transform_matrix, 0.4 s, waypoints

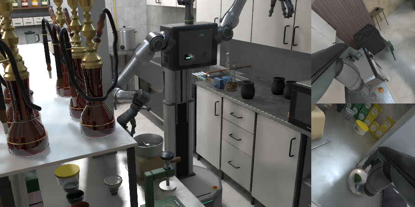R 375 -609 961, 0 -6 -100, 18 -98 6, 31, tips 17 22 148, 18 90 149, 7 52 88, -12 48 78, -25 46 71. L 444 406 1589, 0 0 -100, -100 0 0, 114, tips 18 13 147, 25 -124 148, 5 -124 149, -15 -125 145, -33 -123 122. Camera 2057 -1170 1775, -86 39 -33, 42 91 -3
right matrix: 0.984 0.177 -0.004 0.375 0.177 -0.982 -0.058 -0.609 -0.014 0.057 -0.998 0.961; gripper: 0.031; thumb: 0.017 0.022 0.148; index: 0.018 0.090 0.149; middle: 0.007 0.052 0.088; ring: -0.012 0.048 0.078; little: -0.025 0.046 0.071
left matrix: 0.001 -1.000 -0.001 0.444 -1.000 -0.001 0.001 0.406 -0.001 0.001 -1.000 1.589; gripper: 0.114; thumb: 0.018 0.013 0.147; index: 0.025 -0.124 0.148; middle: 0.005 -0.124 0.149; ring: -0.015 -0.125 0.145; little: -0.033 -0.123 0.122

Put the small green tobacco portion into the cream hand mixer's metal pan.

right matrix: 0.994 0.106 0.004 0.367 0.106 -0.993 -0.054 -0.610 -0.002 0.054 -0.999 0.948; thumb: 0.018 0.022 0.148; middle: 0.007 0.052 0.089; little: -0.025 0.047 0.070
left matrix: 0.001 -1.000 0.000 0.444 -1.000 -0.001 0.000 0.406 0.000 0.000 -1.000 1.588
